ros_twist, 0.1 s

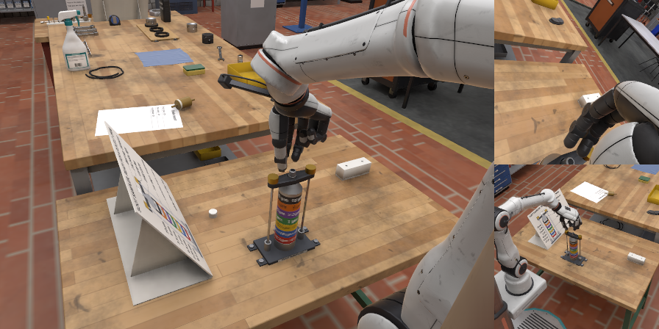R 523 -41 289, 0 -1 -100, 70 -71 0, 31, tips 21 40 176, 34 92 178, 9 93 178, -14 57 94, -30 55 85. Base. Camera -100 295 725, 78 -30 -55, -34 -94 3

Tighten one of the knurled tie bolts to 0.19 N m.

twist: {linear: {x: -0.007, y: 0.034, z: 0.001}, angular: {x: 0.00, y: -0.01, z: 0.69}}
gripper: {position: 0.032}
thumb: {thumb_x: 0.000, thumb_y: 0.000, thumb_z: 0.000}
index: {index_x: 0.000, index_y: 0.000, index_z: 0.000}
middle: {middle_x: 0.000, middle_y: 0.000, middle_z: 0.000}
ring: {ring_x: 0.000, ring_y: 0.000, ring_z: 0.000}
little: {little_x: 0.000, little_y: 0.000, little_z: 0.000}
cmd_vel: {linear: {x: 0.000, y: 0.000}, angular: {z: 0.00}}
